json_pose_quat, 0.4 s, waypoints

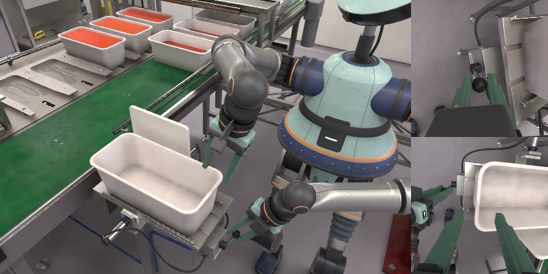R 534 -172 231, 0 -24 -97, 0 -97 24, 46. L 527 -117 19, 14 -53 -83, -9 -85 52, 22. Camera 977 72 727, -66 -41 -62, -53 85 0
{"right": {"position": [0.534, -0.172, 0.231], "rotation": [0.121, 0.993, -0.002, 0.001], "gripper": 0.046}, "left": {"position": [0.527, -0.117, 0.019], "rotation": [0.276, 0.958, -0.023, 0.080], "gripper": 0.022}}

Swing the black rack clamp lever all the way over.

{"right": {"position": [0.535, -0.172, 0.230], "rotation": [0.121, 0.993, -0.002, 0.000]}, "left": {"position": [0.574, -0.116, 0.002], "rotation": [0.273, 0.958, -0.024, 0.084], "gripper": 0.015}}
